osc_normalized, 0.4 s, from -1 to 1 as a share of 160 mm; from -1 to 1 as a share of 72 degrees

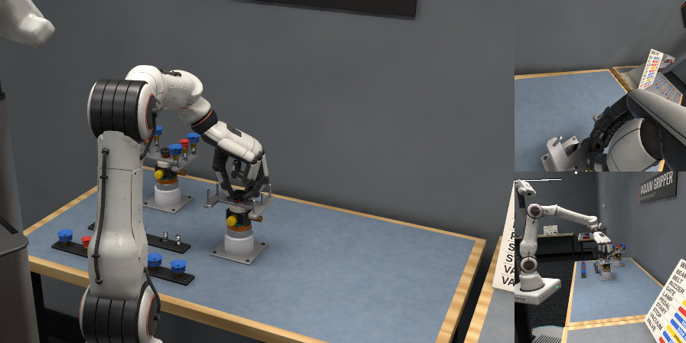R 545 260 164, 0 0 -100, 80 -60 0, 19, tips 21 45 177, 34 86 178, 8 84 177, -15 61 79, -32 59 72. Camera -455 -955 917, 60 69 -41, 76 -65 1

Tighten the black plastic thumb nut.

[0.000, 0.000, 0.005, 0.002, -0.002, -0.103, 0.94, 0.000, 0.000, 0.000, 0.000, 0.000, 0.000, 0.000, 0.000, 0.000, 0.000, 0.000, 0.000, 0.000, 0.000, 0.000]
